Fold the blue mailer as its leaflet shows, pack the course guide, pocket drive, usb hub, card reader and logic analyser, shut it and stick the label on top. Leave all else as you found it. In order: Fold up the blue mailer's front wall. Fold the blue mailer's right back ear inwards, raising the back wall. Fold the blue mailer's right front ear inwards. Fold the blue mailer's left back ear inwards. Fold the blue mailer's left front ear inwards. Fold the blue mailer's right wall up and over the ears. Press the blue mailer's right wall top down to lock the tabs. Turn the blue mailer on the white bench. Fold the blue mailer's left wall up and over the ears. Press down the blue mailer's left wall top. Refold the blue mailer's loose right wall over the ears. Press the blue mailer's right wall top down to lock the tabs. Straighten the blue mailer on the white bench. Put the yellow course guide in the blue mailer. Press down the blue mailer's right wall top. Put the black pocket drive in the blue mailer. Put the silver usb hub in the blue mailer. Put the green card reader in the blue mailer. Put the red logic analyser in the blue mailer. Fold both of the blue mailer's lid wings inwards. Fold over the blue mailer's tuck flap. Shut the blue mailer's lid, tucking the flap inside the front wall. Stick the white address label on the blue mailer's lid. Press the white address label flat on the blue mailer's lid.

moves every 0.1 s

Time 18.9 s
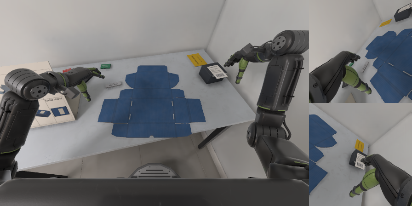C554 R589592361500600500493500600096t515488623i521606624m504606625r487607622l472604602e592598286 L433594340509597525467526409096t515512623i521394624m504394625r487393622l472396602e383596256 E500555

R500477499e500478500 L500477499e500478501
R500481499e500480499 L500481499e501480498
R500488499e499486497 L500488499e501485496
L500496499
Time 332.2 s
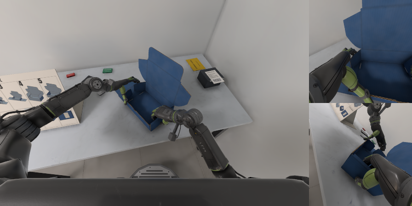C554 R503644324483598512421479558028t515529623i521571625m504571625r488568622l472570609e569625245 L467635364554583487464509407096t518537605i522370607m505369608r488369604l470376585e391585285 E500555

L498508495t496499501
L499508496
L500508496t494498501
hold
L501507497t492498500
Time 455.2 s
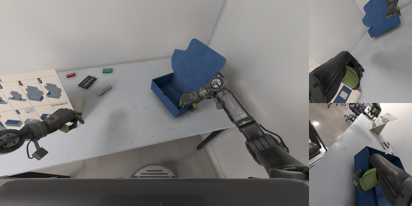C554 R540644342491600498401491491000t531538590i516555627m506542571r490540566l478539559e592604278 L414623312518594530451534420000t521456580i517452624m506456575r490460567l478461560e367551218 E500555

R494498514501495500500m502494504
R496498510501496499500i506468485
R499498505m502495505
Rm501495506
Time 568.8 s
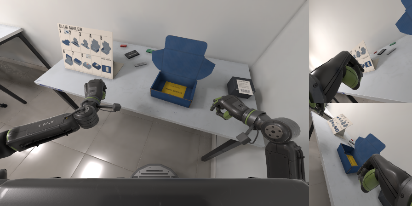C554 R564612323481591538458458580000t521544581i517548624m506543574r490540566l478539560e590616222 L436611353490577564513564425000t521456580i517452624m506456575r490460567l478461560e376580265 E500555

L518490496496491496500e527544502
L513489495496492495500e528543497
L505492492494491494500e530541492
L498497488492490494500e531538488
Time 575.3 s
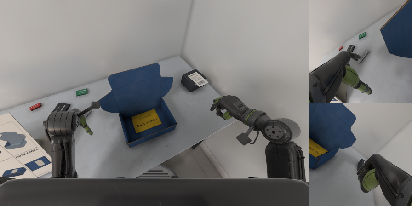C554 R563612323481591538458458580000t521544581i517548624m506543574r490540566l478539560e589616222 L415628312500600500567500426096t515512623i524394624m506394625r490460566l479461560e425625234 E500555

hold
hold
hold
hold
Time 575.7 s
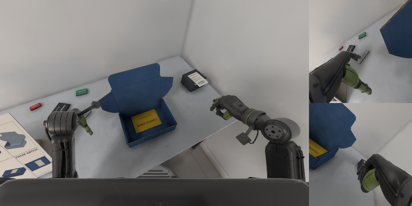C554 R564612323481591538458458580000t521544581i517548624m506543574r490540566l478539560e590616222 L415628312500600500567500426096t515512623i524394624m506394625r490460567l479461560e425625234 E500555

hold
L486501508500495500500
L471503516500491500500
L464503520500489500500
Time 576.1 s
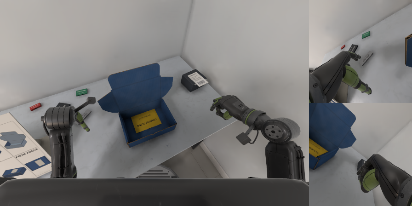C554 R563612323481591538458458580000t521544581i517548624m506543574r490540566l478539560e589616222 L407629317500600500573500432096t515512623i524394624m506394625r490460566l479461560e424625238 E500555

L463502520500489500500
L463503520500488500500
L464504519501488500500
L465503519501489501500
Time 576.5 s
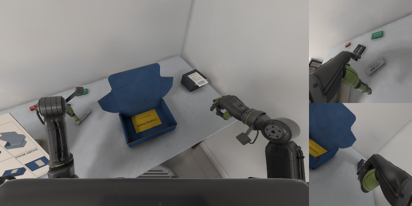C554 R564612323481591538458458580000t521544581i517548624m506543574r490540566l478539560e590616222 L392631325501600500584499445096t515512623i524394624m506394625r490460566l479461560e421624247 E500555

L464502519500489501500
L464502520500489501500
L465504520501489500500e488491523
L465504519501488500500
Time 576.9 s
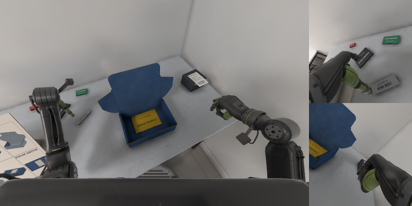C554 R564612323481591538458458581000t521544581i517548624m506543574r490540566l478539560e590616222 L377632334501600500592499460096t515512623i524394624m506394625r490460566l479461560e416620257 E500555

L466504519500488501500
L466503519500489501500
L467505519501489501500
L469512517501489501500
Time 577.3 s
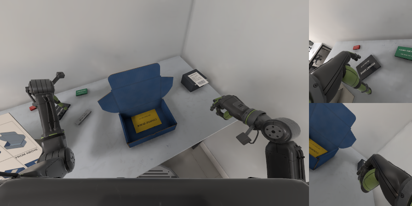C554 R564612323481591538458458580000t521544581i517548624m506543574r490540566l478539560e590616222 L362635342500600500597500476096t515512623i524394624m506394625r490460566l479461560e412615268 E500555

L473518515500490501500
L484513508500493501500
L495504502
hold
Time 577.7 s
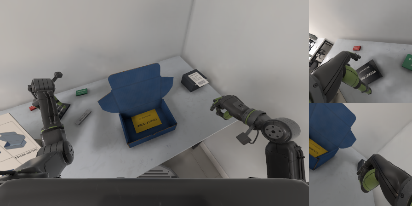C554 R564612323481591538458458581000t521544581i517548624m506543574r490540566l478539560e590616222 L356639345500600500599500484096t515512623i524394624m506394625r490460566l479461560e411611273 E500555

hold
hold
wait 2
L501498499
hold
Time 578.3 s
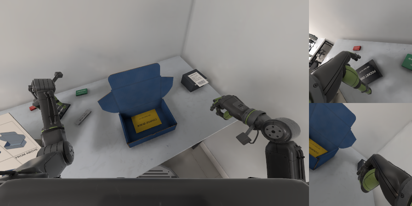C554 R564612323481591538458458581000t521544581i517548624m506543574r490540566l478539560e590616222 L356639345500600500599500484096t515512623i524394624m506394625r490460566l479461560e411612273 E500555

hold
hold
L499510496
L499521493
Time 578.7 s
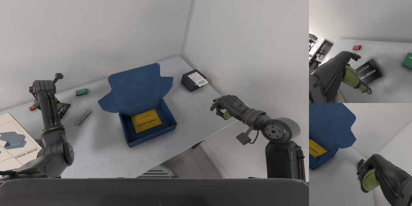C554 R564612323481591538458458580000t521544581i517548624m506543574r490540566l478539560e590616222 L356642344500600500599500484096t515512623i524394624m506394625r490460566l479461560e411612273 E500555

L500519493
L500511497
L500507499
L501507499500501500500
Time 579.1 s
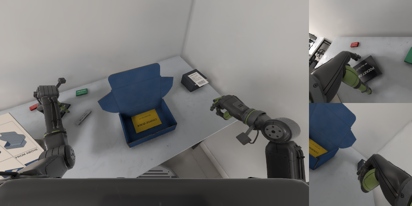C554 R564612323481591538458458580000t521544581i517548624m506543574r490540566l478539560e590616222 L356648343500600500599500484096t515512623i524394624m506394625r490460566l479461560e412614270 E500555

L501504499
hold
hold
L500499499t500490501i500505501m500506500
hold
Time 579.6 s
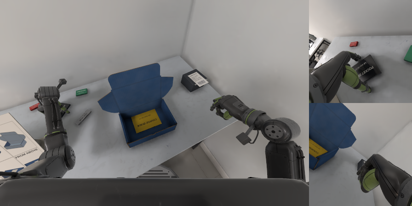C554 R564612323481591538458458580000t521544581i517548624m506543574r490540566l478539560e590616222 L356649343500600500599500483094t515506624i524397625m506397625r490460566l479461560e412614270 E500555

L501500500i500507501m500506500
Lt500494500i500506500m500506500
Lt500493500i500505500m500506500
Lt500493501i500504500m500506501
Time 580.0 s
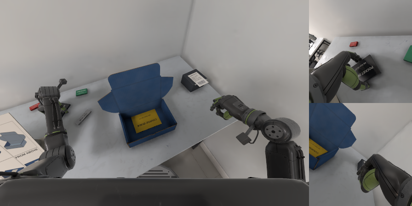C554 R564612323481591538458458580000t521544581i517548624m506543574r490540566l478539560e590616222 L356649343499600500599501483078t515498624i524405625m506403625r490460566l479461560e412614270 E500555

L500499499t500493500i500505500m500506500
Lt500494500i500505500m500506500
L500500499t500499500i500499500m500505500
Lt500496500i500502500m500502500
Lt500485500i499507501m500507500r500500497l500500498
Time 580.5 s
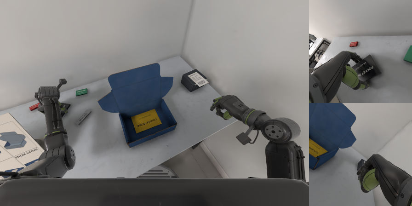C554 R564612323481591538458458580000t521544581i517548624m506543574r490540566l478539560e590616222 L356649343499600500599500483073t515495624i524407625m506408625r490460566l479461560e412614270 E500555

Lt501474498i499513501m500511500l501500497
L500499499t501472497i499513500m500513499r500500497
L500497499t501472497i499514500m500513499r500500497l501499497
L500494499m500514499r500500497
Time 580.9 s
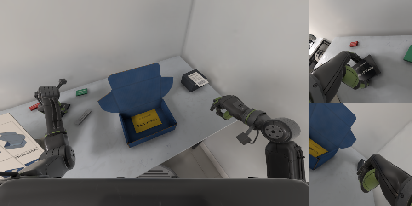C554 R564612323481591538458458581000t521544581i517548624m506543574r490540566l478539560e590616222 L356648343500600500599500483069t515493625i524409626m506408625r490460562l479460556e412614270 E500555

L500490499r500500497l500500498
L499488500r500500497l500500498
L500487500
L500486499r500499497l500499498
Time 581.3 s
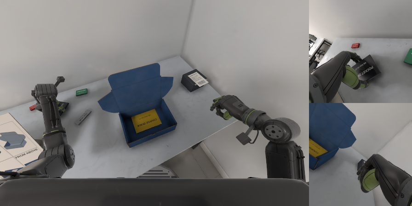C554 R564612323481591538458458581000t521544581i517548624m506543574r490540566l478539560e590616222 L356644343500600500599500483069t515493625i524409626m506409625r491460559l479460553e412613271 E500555

hold
L500495499
Lt502473497r499499499l500499499
hold
L502498499500501500500
L510499494500507500500r500499499l500499499
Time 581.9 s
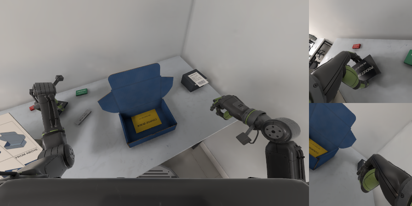C554 R564612323481591538458458581000t521544581i517548624m506543574r490540566l478539560e590616222 L356643343500600500599500483069t515493625i524409626m506409625r490459557l478459552e412613271 E500555

L520499489500514500500e501511475
L525498485501518500500
L526497485501518500500
L526498486500518499500
